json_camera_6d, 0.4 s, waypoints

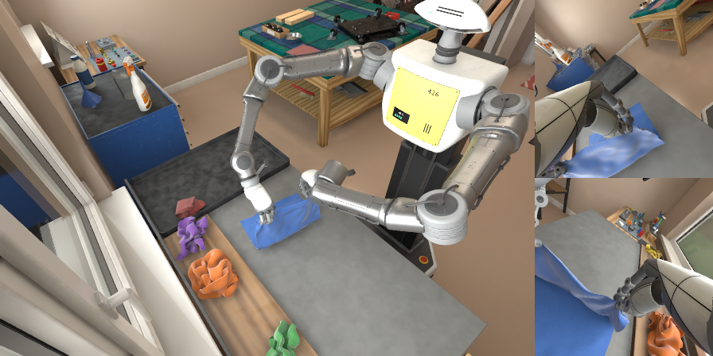R 0 146 1130, 8 71 70, 50 58 -64, 0, tips 17 44 135, 28 55 136, 7 54 136, -11 51 132. L 176 57 1188, 6 68 73, 51 61 -61, 0, tips 17 -43 135, 27 -55 136, 6 -55 136, -12 -51 131. Base. Camera 1061, -7 -69 -72
{"right": {"position": [0.000, 0.146, 1.130], "rotation": [0.862, -0.404, 0.307, 0.500, 0.579, -0.644], "gripper": 0.000, "thumb": [0.017, 0.044, 0.135], "index": [0.028, 0.055, 0.136], "middle": [0.007, 0.054, 0.136], "ring": [-0.011, 0.051, 0.132]}, "left": {"position": [0.176, 0.057, 1.188], "rotation": [0.860, -0.406, 0.310, 0.507, 0.608, -0.611], "gripper": 0.000, "thumb": [0.017, -0.043, 0.135], "index": [0.027, -0.055, 0.136], "middle": [0.006, -0.055, 0.136], "ring": [-0.012, -0.051, 0.131]}, "base": [0.000, 0.000, 0.000]}

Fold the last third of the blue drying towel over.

{"right": {"position": [-0.003, 0.156, 1.152], "rotation": [0.857, -0.410, 0.313, 0.509, 0.574, -0.641], "gripper": 0.000, "thumb": [0.020, 0.067, 0.125], "index": [0.022, 0.041, 0.130], "middle": [0.006, 0.048, 0.132], "ring": [-0.011, 0.051, 0.132]}, "left": {"position": [0.172, 0.067, 1.210], "rotation": [0.850, -0.416, 0.323, 0.523, 0.595, -0.610], "gripper": 0.000, "thumb": [0.020, -0.068, 0.125], "index": [0.021, -0.040, 0.129], "middle": [0.006, -0.048, 0.132], "ring": [-0.012, -0.051, 0.131]}, "base": [0.000, 0.000, 0.000]}
